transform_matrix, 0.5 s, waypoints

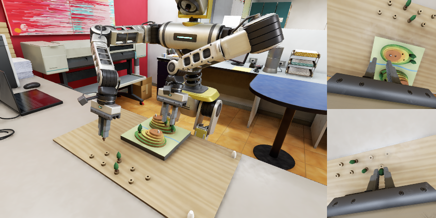R 533 -87 110, 21 0 -98, 0 -100 0, 15. L 347 83 145, 20 0 -98, 0 -100 0, 28. Base. Camera 894 417 496, -76 -50 -43, -56 82 4
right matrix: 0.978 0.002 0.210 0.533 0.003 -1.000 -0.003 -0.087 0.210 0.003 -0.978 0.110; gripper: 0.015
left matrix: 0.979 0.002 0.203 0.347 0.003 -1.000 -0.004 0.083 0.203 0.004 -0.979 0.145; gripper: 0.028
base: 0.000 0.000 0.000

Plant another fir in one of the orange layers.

right matrix: 0.980 0.009 0.201 0.415 0.009 -1.000 0.002 -0.086 0.201 0.000 -0.980 0.150; gripper: 0.008
left matrix: 0.979 -0.001 0.202 0.477 -0.001 -1.000 0.000 0.094 0.202 0.000 -0.979 0.108
